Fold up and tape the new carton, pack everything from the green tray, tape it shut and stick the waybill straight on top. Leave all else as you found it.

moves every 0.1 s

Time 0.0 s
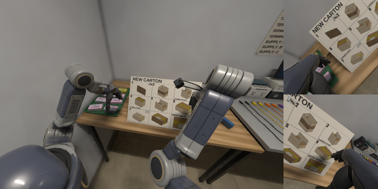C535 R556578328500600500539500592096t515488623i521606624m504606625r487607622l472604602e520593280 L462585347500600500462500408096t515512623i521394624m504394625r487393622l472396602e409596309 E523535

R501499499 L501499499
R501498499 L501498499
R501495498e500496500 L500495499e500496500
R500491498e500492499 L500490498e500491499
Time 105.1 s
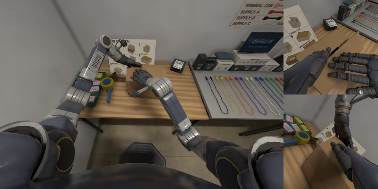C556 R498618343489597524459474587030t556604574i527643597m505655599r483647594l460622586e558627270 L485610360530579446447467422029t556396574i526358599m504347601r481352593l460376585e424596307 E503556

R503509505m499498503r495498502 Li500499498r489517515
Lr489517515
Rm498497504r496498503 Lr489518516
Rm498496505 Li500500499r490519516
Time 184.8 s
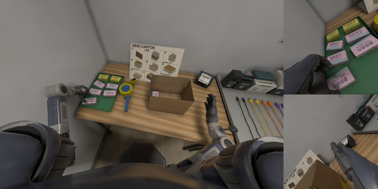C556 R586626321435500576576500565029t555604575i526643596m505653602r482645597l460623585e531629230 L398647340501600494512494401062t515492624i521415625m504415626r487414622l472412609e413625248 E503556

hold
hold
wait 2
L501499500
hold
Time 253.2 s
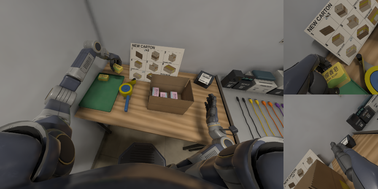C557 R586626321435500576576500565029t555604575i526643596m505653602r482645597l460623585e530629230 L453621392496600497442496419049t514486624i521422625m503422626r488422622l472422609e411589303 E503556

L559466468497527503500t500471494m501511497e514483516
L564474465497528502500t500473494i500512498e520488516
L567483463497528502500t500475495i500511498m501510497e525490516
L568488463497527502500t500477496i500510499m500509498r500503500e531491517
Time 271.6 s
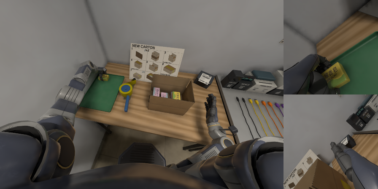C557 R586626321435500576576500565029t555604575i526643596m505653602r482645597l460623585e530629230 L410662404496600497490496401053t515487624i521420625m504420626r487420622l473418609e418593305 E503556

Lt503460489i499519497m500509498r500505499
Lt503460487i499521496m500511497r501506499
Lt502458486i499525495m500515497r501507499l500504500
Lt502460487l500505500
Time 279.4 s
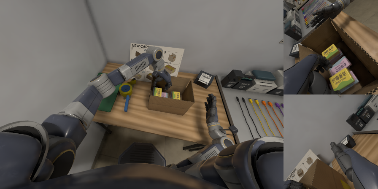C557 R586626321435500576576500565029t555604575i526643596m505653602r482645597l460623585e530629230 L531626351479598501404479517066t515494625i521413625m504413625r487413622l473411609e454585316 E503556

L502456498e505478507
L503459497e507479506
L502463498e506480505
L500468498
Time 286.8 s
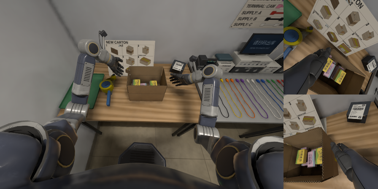C557 R543622351420556480517554582029t555604575i526643596m505653602r482645597l460623585e576622273 L479600367591540508539420455030t555396574i526356596m504347602r483355598l460377585e422609295 E503556

R486497503496497499500 L500513500487490495500e502501499
R491498501 L501508499492494497500
hold
hold
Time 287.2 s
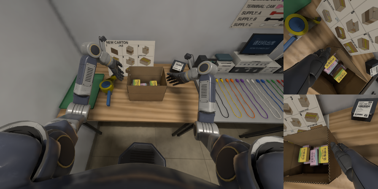C557 R539621351421556476516557581029t555604575i526643596m505653602r482645597l460623585e576621276 L480604367592536512538413470030t555396574i526356596m504347602r483355598l460377585e422609294 E503556

hold
hold
hold
L500499500
hold
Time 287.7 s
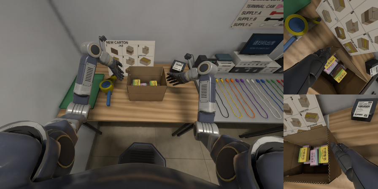C557 R539621351421556476516557581029t555604575i526643596m505653602r482645597l460623585e576621276 L480603367592536512538413469030t555396574i526356596m504347602r483355598l460377585e422609294 E503556

L501499499
hold
hold
hold
R506495494509491499500 L505500502502500500500
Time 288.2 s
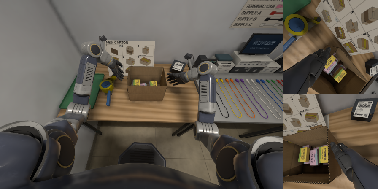C557 R539621351421556476516557581029t555604575i526643596m505653602r482645597l460623585e576621276 L480603367592536512538413469030t555396574i526356596m504347602r483355598l460377585e422609294 E503556

R511491490517482499500 L510501504505500500500
R513493489520480500500e509502491 L514502503506500500500
R512499490520480500500 L516501501506500500500
R508506492521479500500 L518500499504500499500
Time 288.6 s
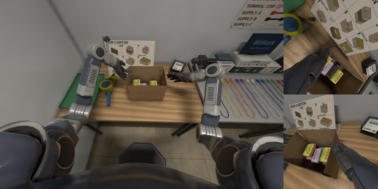C557 R545619347429564472490531594029t555604575i526643596m505653602r482645597l460623585e579622272 L485604369592536515538416462030t555396574i526356596m504347602r483355598l460377585e424611294 E503556

R503511495523477500500 L519500498503501498500
R498515498524477499500 L520500498503501497500r500499499
R494518500523477499500i500499501 L521501498503501497500m500502502r500499499
R492521502523476499500i502499502 L521505499501501497500m500503503
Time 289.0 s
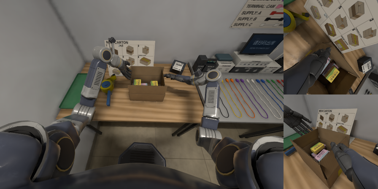C557 R545626347439574473458498591030t555604575i524644596m504653602r482645597l460623585e578623269 L493604369593533515536417458031t555396574i526356596m504344598r483352594l460377585e428612294 E503556

R491523504524476499500i503499502 L519510500500502496500r499501501
R488526506524475499500 L517516500500502495500m500503504r500502502
R484528508523475499500i501500500 L513521500500502496500r500502502
R480527510523475499500m505499502 L508523500m501503504r500502502
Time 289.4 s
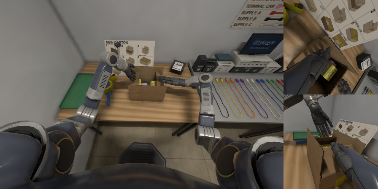C557 R541637350447583482430470565030t555604575i527643597m501655600r482645597l460623585e577622272 L500610370595530514533415458030t555396574i526356596m504346601r482355598l460377585e431615292 E503556

R476525512523476499500i500501499m506498503 L504523501m501503504r500500499e500508490
R472521515522477498500 L498519501r500499498
R469517516521478498500m500499501r501498502 L494513501500500498500r500498497
R466514515519480498500 L491507500r500497495
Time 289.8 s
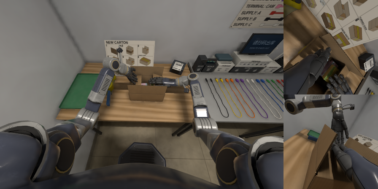C557 R530647357452587494415454525030t555604575i527644596m506653603r482645597l460624584e574618282 L500617370595529513531415457028t555396574i526356596m505350606r482360603l460377585e431617289 E503556

R462513512516483498500m498501499 L489503499m500501500r500496493
R464513507510489499500 L489501499m499498497r499494491
R469515503505495499500t501500500 L490501500m499497496r499494490
R480518501503498499500 L493501500m499496496r498492488
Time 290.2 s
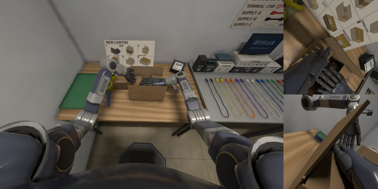C557 R515653361453588499412453502030t556604574i527644596m505654602r483644598l460623585e568614289 L497618370595528513531415457028t555396574i526356596m505350605r484359600l460377585e430618287 E503556

R489518500t499501500 L495501499m499496496r498492489
R495512500t499501500 Lr497494492
Lr497496496
R499505498t501500500i499499501 Lm499500500
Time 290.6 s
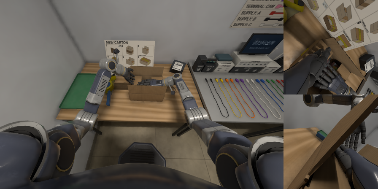C556 R513657362454589501411454500030t555604574i527644596m505654601r483645597l460623585e566613291 L496617370595528513531415457030t555396574i526356596m504346601r484354593l460377585e430618288 E503556

Rt501500500m499500500r499500501 Lm500501501r497497499
Lr497498499
Rt501500500i499499501
Rt501500500r500499500 L497499499500501500500r497498498
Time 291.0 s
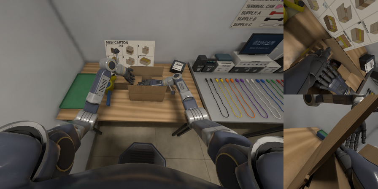C556 R513657362454589501411454500030t557604574i527644596m504655601r482645598l460623585e566613291 L496617370595528513531415457030t555396574i526356596m504347602r483354595l460377585e430618288 E503556

L495483495502507500500
Rt498500500m500499501r500498501 L492465491504514501500r497499499
R500504497499501501500t499500500m500499501r501500500 L492457490506517501500r501502503
Rt499500500r500499501 L493458492506519501500r502503504
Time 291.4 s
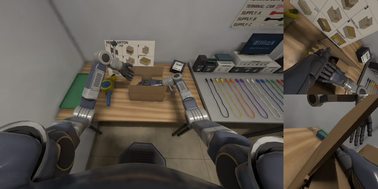C557 R513657362454589501411454501030t555604574i527644596m505654601r483645597l460623585e566614290 L494605366596529499524418448030t555396574i526356596m504347602r480353594l460377585e427613293 E503556

Rt499500500i499498502m499498502 L494462497508525502500e489469527
Rt501500500r500499501 L495467504512531503500
R500504497499501501500r500499502 L495480514513533504500
Ri499498502m499498502r500499502 L497493522513534504500
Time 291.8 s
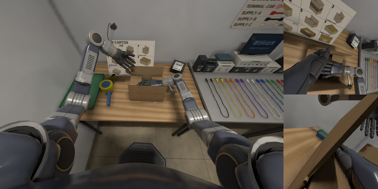C557 R513657361454589501411454501030t556604574i527643597m504654601r483645597l460623585e566614290 L491592367586536463500429430030t555396574i526356597m504347602r482355597l460377585e424598305 E503556

Rt499500501i499498503r500499501 L498502524511531503500
R501503497499502501500 L498507522510525502500
L498511520509522502500
R500505497i499499502m500498502 L498515516508520503500
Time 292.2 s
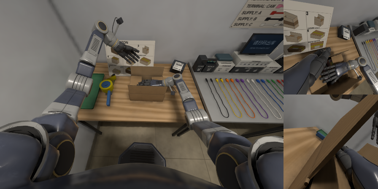C557 R513657361454589501411454502030t556604575i527643597m504653601r483644598l460623585e566614289 L489595376563546438472439426030t555396574i526356597m504347602r482355597l460377585e432580316 E503556

R500509497m500498503 L498521510507517503500
R501511497t500500499r499499501 L504525504506512502500
R501511496i499496504 L517524499503506501500
R500510496t500500499i500499501r500501500 L521517494
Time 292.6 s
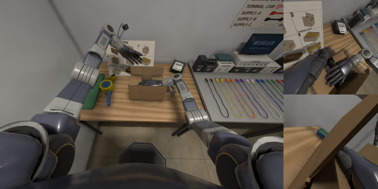C556 R513658362456590502410456501030t555604574i526643598m504654602r482644598l460623585e566614289 L491605379549553431459444428030t555396574i526356597m504347602r482355597l460377585e442573320 E503556

Rt499501500i500496503m499498502r500500501 L512507487501501501500
Rt500501500i500498501r501500500 L502501481502501501500
Rt501500500i500499500r500500499 L499501478503502501500
Rt500500501i500499501m499497503r500501499 L497503476503503501500e481521490
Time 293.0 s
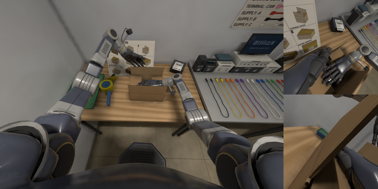C556 R513658362456590502410456501030t556604574i527643596m505654601r482645597l460623585e566614289 L494607372547556431458445427030t555396574i526356597m504347602r482355597l460376584e437584316 E503556

Rt501500500i500498502r500499500 L494507475503505502500e482520487
Rm499496504r500499501 L490512474503506502500l500502503
L487516473503506502500
L485520476503505503500l498505506
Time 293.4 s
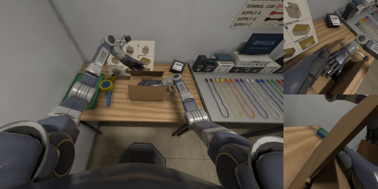C557 R513658362456590503410456501030t557604574i527643596m505654601r482645597l460623585e566614289 L490611361539562432453450427030t555396574i526356597m504347602r484353595l463374581e429594309 E503556

Rt499500500m499496505 L486521481502504503500r498502503l497505506
Ri499498503 L489519487501504503500r498503504l496505505
L492515492500503503500
R501505496m499495505 L495510496r497504504l496504503
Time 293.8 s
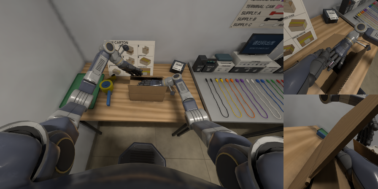C556 R513658362456590502410456501030t556604574i526643597m505654601r482645597l460623585e566614290 L486618355533567433449453428030t555396574i526356597m505347602r485353596l462377586e426600305 E503556

R501496495i500499502 L497507498r496504504l496503502
R511490493t499500500 L497504499r495504503l496502501
R533489492t501500501m500496504e517501493 Lr494503503
R555493491500501501500i501500499m500496504e525498493
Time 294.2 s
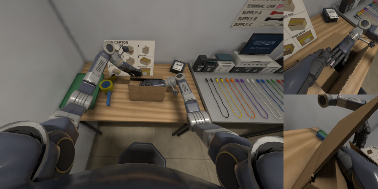C557 R519655359454589501411454502028t555604574i526643598m503652603r482645597l460623585e570615286 L486619355532567433449453428030t555396574i526356597m504347602r485355597l459379586e426600304 E503556

R571495491500503499500t501500501i500501498 Lr494504504l498500500
R579493489499506497500i500501498m501503497 L498504498r494503503
R583490484499510496500 L497507498499500502500
R577489479499513495500t501500500m501504497 L496510497499501502500r494504504
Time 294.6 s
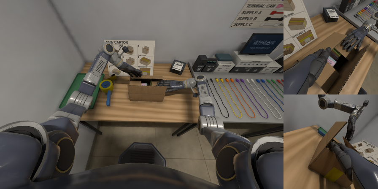C557 R552652355458590505410457511028t556604575i527643597m504651604r482645597l460623585e581616280 L485620354532568434449453428030t555396574i526356597m504347602r483355597l458379586e425601303 E503556

R561487476498514495500t500500499 L495514496r494503504l500501501
R539486472498514495500 L495516497498500502500l501499500
R515485464498514495500t499500500m500501499e493521459 L495516499498501502500r493503503l502499499
R499485457497515495500t498501500m500501498e481525455 L496515501r492500499
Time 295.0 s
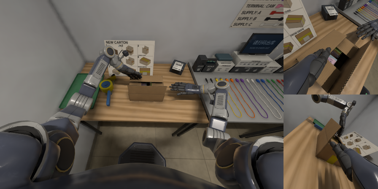C557 R571647343466593512412464531030t557603574i527643597m504654602r482645598l460623585e583623264 L484625354529569434448454428030t555396574i526356597m504347602r485357600l459377586e425603302 E503556

R493484452497516495500 L496515501499500502500r491500499l501498498
R492483447497519495500 L496514502500500502500r491501501l500498497
R493485452497517496500m500501498 L496512502499500502500r491501500
R495492473498509498500m500501498 L497510502498500502500r490499497l500499498
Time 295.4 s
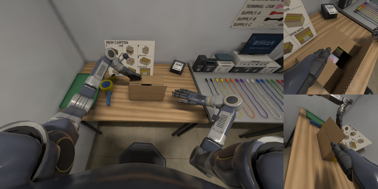C556 R569640322477596516421471554028t555604574i527643597m504652604r482645598l460623585e567632247 L483628355528571435447455428030t555396574i526356597m504347602r486358601l460378587e425604302 E503556

Rm500502497 Ll500498498
R501501502499500500500 Lr488498496
Rm500503496 Lr487497494
R490498497499502499500 Lr487496492l500498498
